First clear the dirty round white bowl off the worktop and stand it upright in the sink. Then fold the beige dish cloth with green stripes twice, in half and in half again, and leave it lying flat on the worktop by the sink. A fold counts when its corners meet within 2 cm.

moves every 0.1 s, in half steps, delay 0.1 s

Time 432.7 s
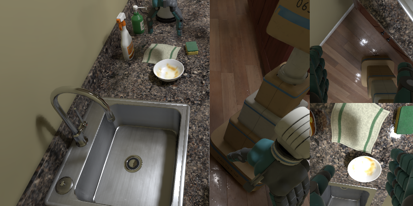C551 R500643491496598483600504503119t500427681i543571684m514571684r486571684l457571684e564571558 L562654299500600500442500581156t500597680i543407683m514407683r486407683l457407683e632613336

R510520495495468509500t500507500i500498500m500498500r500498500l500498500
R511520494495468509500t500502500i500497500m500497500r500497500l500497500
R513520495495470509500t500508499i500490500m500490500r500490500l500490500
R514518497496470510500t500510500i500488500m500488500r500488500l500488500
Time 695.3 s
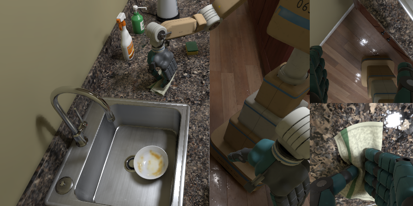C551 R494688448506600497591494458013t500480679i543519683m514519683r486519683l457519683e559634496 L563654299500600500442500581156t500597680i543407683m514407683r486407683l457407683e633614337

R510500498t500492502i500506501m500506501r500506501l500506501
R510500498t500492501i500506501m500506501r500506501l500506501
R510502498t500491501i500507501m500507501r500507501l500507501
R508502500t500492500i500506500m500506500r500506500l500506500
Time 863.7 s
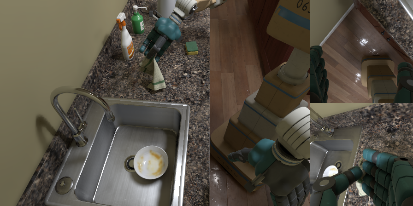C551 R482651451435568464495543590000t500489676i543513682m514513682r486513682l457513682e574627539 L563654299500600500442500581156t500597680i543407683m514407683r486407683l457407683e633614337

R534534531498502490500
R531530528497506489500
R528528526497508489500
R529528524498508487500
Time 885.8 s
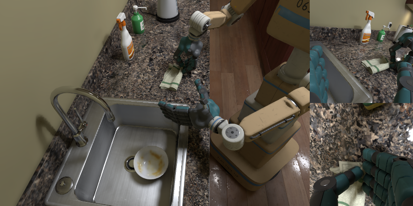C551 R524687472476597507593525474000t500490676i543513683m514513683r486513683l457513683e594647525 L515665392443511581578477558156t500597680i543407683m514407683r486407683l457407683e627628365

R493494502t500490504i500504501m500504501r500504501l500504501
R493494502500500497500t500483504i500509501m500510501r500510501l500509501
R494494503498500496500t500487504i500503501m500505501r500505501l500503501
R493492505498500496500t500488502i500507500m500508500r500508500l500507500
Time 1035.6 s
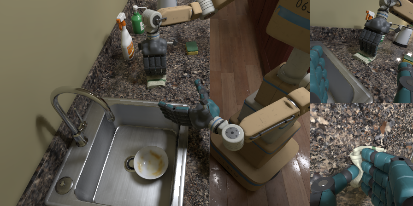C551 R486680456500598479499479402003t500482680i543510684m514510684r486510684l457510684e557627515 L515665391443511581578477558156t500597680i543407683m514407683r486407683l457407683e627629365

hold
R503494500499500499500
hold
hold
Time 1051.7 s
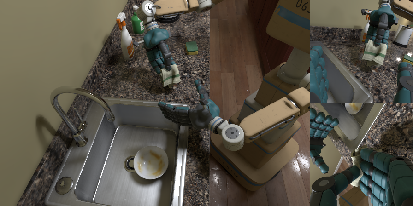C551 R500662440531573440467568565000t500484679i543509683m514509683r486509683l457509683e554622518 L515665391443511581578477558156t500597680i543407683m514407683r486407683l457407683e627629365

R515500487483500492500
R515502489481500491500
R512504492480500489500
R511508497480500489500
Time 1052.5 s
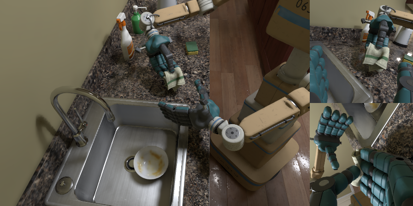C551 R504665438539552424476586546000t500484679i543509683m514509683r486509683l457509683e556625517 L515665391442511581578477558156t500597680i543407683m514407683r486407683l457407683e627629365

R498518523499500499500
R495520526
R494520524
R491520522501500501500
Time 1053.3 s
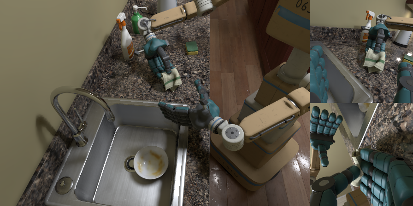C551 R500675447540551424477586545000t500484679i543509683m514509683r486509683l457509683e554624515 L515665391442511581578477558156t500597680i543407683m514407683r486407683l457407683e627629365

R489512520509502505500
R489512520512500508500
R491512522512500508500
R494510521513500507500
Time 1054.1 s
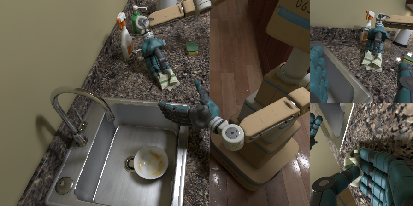C551 R495683456535565432470576557000t500484679i543509683m514509683r486509683l457509683e552622515 L515665391442511581578477558156t500597680i543407683m514407683r486407683l457407683e627629365

R504500504
hold
hold
hold
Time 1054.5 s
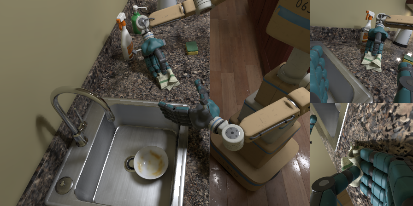C551 R494684457534567434469574560000t500484679i543509683m514509683r486509683l457509683e553622515 L515665391443511581578477558156t500597680i543407683m514407683r486407683l457407683e627629365

R504498501501500501500
R503502503
R503504503503500503500
R503504503
R504504504503500503500
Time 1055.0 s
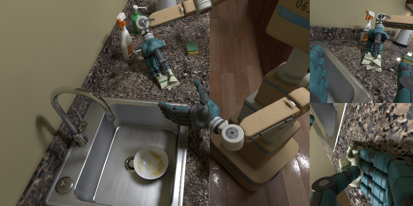C551 R494685458534568435469573561000t500484679i543509683m514509683r486509683l457509683e553622515 L515665391442511581578477558156t500597680i543407683m514407683r486407683l457407683e627629365

R503504506
R503504506501502501500
hold
R506496500501500501500
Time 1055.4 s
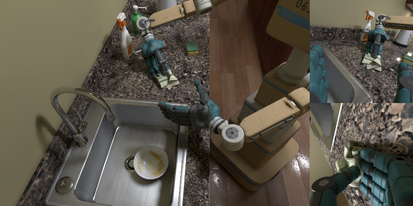C551 R494687459533569436469572562000t500484679i543509683m514509683r486509683l457509683e553622515 L515665391442511581578477558156t500597680i543407683m514407683r486407683l457407683e627629365

hold
hold
R507488495501500501500t500518492i500493497m500493497r500493497l500493497
R508482491504500501500t500512495i500497498m500497498r500497498l500497498
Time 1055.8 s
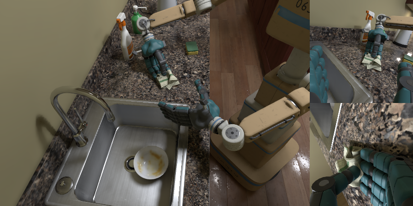C551 R494687459533570436468572562000t500484679i543509683m514509683r486509683l457509683e553623515 L515665391443511581578477558156t500597680i543407683m514407683r486407683l457407683e627629365

R508482491507500504500t500499500i500507500m500507500r500507500l500507500
R508484491509500505500t500498501i500506500m500506500r500506500l500506500
R507486495509500505500t500491501i500510500m500511500r500511500l500510500
R503488500510500507500t500493502i500503500m500506500r500506500l500503500
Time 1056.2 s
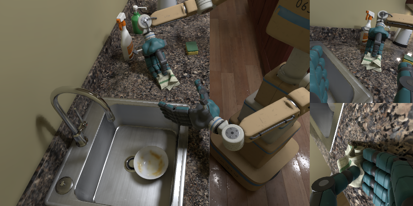C551 R495684457531574440466567566006t500483679i543515683m514515683r486515683l457515683e555623518 L515665391443511581578477558156t500597680i543407683m514407683r486407683l457407683e627629365

R503490503513500507500t500489501i500507500m500508500r500509500l500507500
R503490503514500508500t500496500i500502500m500502500r500503500l500502500
R502490504516500509500t500493500i500507500m500507500r500507500l500507500
R502488504516500509500t500498500i500502500m500502500r500502500l500502500
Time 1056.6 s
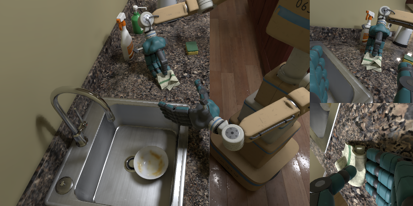C551 R494683458526581448463558573021t500475680i543522683m514522683r486522683l457522683e556624519 L515665391443511581578477558156t500597680i543407683m514407683r486407683l457407683e627628365

R503484503517500511500t500493500i500507500m500507500r500507500l500507500
R503478500520500511500t500497500i500502500m500502500r500502500l500502500
R506472497520500511500t500492500i500507500m500507500r500507500l500507500
R508468494520500511500t500497500i500502500m500502500r500502500l500502500
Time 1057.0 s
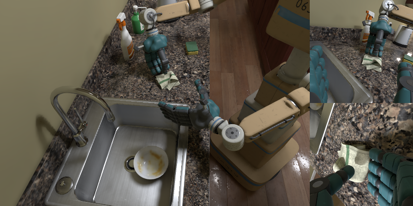C551 R494680458520590461459544580030t500471680i543527684m514527684r486527684l457527684e557624521 L515665391443511581578477558156t500597680i543407683m514407683r486407683l457407683e627628365

R510466493520500511500t500493500i500507500m500507500r500507500l500507500
R509468490519500509500t500498500i500502500m500502500r500502500l500502500
R509474490514498508500t500493500i500507500m500507500r500507500l500507500
R508480491509498505500t500489500i500510500m500510500r500510500l500510500
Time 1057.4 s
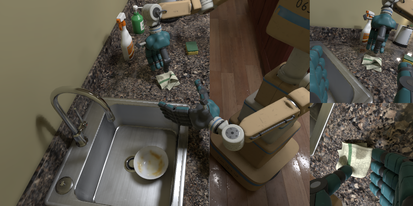C551 R495674457512596475456527586042t500465681i543533684m514533684r486533684l457533684e556625518 L515665391443511581578477558156t500597680i543407683m514407683r486407683l457407683e627628365

R507488495504500501500t500488500i500510500m500510500r500510500l500510500
Ri500507500m500507500r500507500l500507500
R503496500
hold
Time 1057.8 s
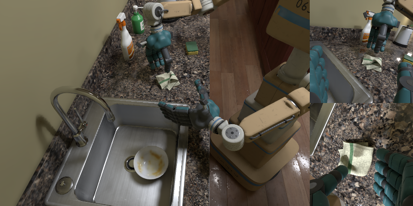C551 R496673456511597477456525586061t500456681i543542684m514542684r486542684l457542684e556625517 L515665391443511581578477558156t500597680i543407683m514407683r486407683l457407683e627628365

Ri500502500m500502500r500502500l500502500
R503496497503498503500t500497500i500503500m500503500r500503500l500503500
R503496494506498503500
R501498490509496505500t500493500i500506500m500506500r500506500l500506500
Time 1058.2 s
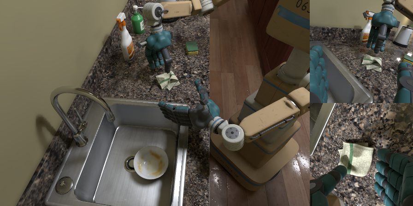C551 R496673456511597479455524586065t500453680i543544684m514544684r486544684l457544684e556625517 L515665391442511581578477558156t500597680i543407683m514407683r486407683l457407683e627629365

R500500489512496508500t500497500i500502500m500502500r500502500l500502500
R502502486514496508500t500493500i500506500m500506500r500506500l500506500
R499504483516494509500t500497500i500502500m500502500r500502500l500502500
R499506480516494509500t500492500i500507500m500507500r500507500l500507500
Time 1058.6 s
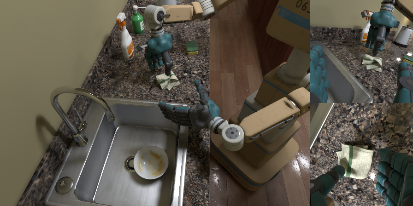C551 R495674453507599488451514586074t500449681i543549684m514549684r486549684l457549684e556628510 L515665391442511581578477558156t500597680i543407683m514407683r486407683l457407683e627629365

R501508482514494508500t500497500i500502500m500502500r500502500l500502500
R501512482510494507500t500493500i500507500m500507500r500507500l500507500
R501516482506494505500t500497500i500502500m500502500r500502500l500502500
R502522483506494505500t500492500i500507500m500507500r500507500l500507500
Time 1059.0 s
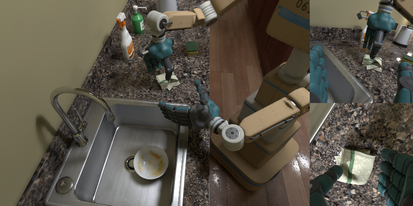C551 R494677449502600497447503585084t500444681i543554684m514554684r486554684l457554684e557632501 L515665391442511581578477558156t500597680i543407683m514407683r486407683l457407683e627629365

R502526486504494504500t500489500i500510500m500510500r500510500l500510500
R504524490503496503500
R504518496
R506512500
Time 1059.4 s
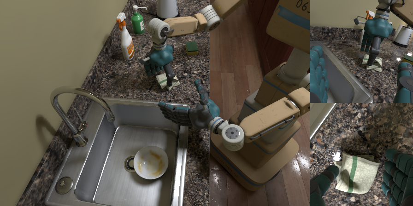C551 R494683447500600500444500583102t500435681i543563684m514563684r486563684l457563684e559635496 L515665391442511581578477558156t500597680i543407683m514407683r486407683l457407683e627629365

R503508503
hold
hold
hold
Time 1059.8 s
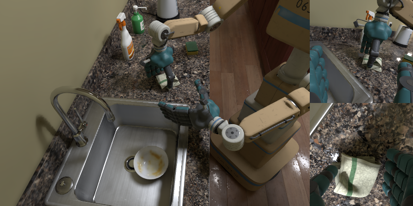C551 R494685447500600500444500583106t500433681i543564684m514564684r486564684l457564684e560636495 L515665391442511581578477558156t500597680i543407683m514407683r486407683l457407683e627629365

R503498497
R501500496
R501502496
R503504497
R501504499
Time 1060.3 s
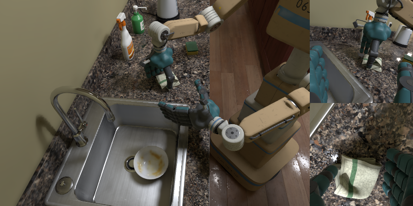C551 R493686446500600500444500583106t500433681i543564684m514564684r486564684l457564684e560636494 L515665391442511581578477558156t500597680i543407683m514407683r486407683l457407683e627629365

R503502500
R503500500
R504500501
R503500500
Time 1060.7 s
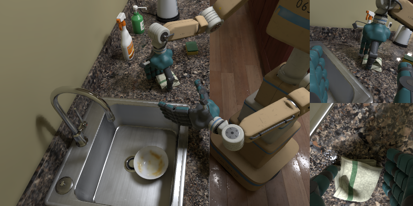C551 R493687446500600500444500583106t500433681i543564684m514564684r486564684l457564684e560636494 L515665391442511581578477558156t500597680i543407683m514407683r486407683l457407683e627629365

hold
hold
R504496501
hold
hold
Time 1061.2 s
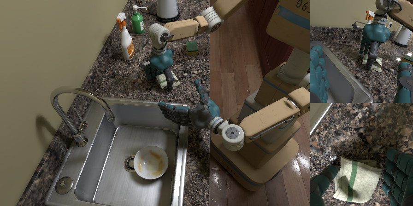C551 R493688446500600500444500583106t500433681i543564684m514564684r486564684l457564684e561636494 L515665391442511581578477558156t500597680i543407683m514407683r486407683l457407683e627629365

hold
R504496498501500501500
R506496500
R507496501504500501500
R507498501
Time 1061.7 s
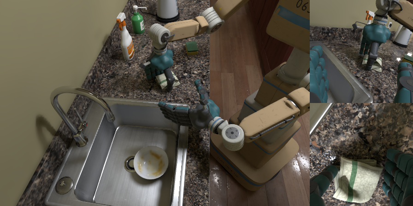C551 R494688446499600501444499583106t500433681i543564684m514564684r486564684l457564684e561636494 L515665391443511581578477558156t500597680i543407683m514407683r486407683l457407683e627629365

R506498500503500503500
hold
R503498500501500501500
R503500500503500503500
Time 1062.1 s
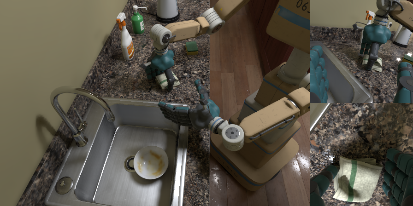C551 R494688446498600503444497583106t500433681i543564684m514564684r486564684l457564684e562637493 L515665391443511581578477558156t500597680i543407683m514407683r486407683l457407683e627629365

R503496500500500500500
hold
hold
R503496500501500501500
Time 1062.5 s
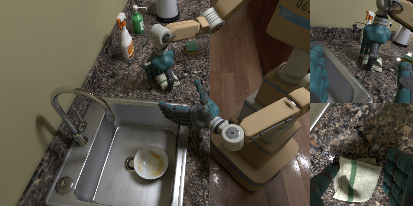C551 R494688446498600503444497583106t500432681i543564684m514564684r486564684l457564684e561637493 L515665391442511581578477558156t500597680i543407683m514407683r486407683l457407683e627628365

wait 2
Ri500499500m500499500r500499500l500499500
Rt500502500i500499500m500499500r500499500l500499500
Rt500500499i500500499m500500499r500500499l500500499
R503498500t500501500i500500499m500500499r500500499l500500499
Ri500499500m500499500r500499500l500499500
Rt500502500
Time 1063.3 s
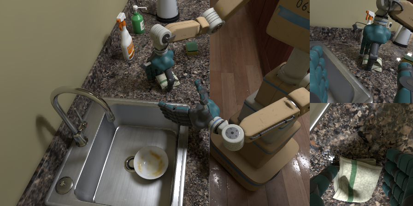C551 R494688446498600503444497583104t500433680i543563683m514563683r486563683l457563683e562637493 L515665391442511581578477558156t500597680i543407683m514407683r486407683l457407683e627629365

Rt500504501i500498501m500498501r500498501l500498501
Rt500504500i500497500m500497500r500497500l500497500
Rt500503500i500499500m500499500r500499500l500499500
Rt500501500
Rt500502500i500499500m500499500r500499500l500499500
Rt500503500
hold
Rt500503500i500498500m500498500r500498500l500498500
Rt500503500
Ri500498500m500498500r500498500l500498500
